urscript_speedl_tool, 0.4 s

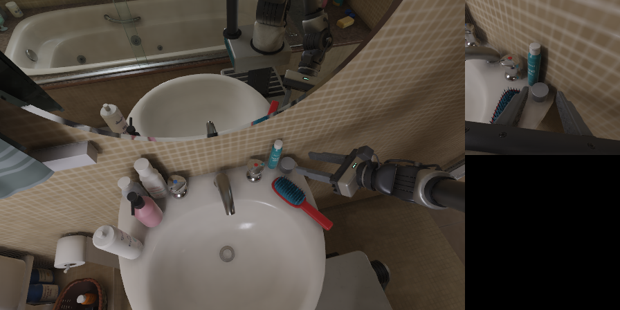R 229 631 344, -57 63 52, 68 0 74, 58. Camera 722, 0 86 51, 100 -1 0

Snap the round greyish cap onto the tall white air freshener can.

speedl(in_tool([-0.017, -0.009, 0.110, 0.00, 0.00, 0.00]), a=5)
rq_move(139)
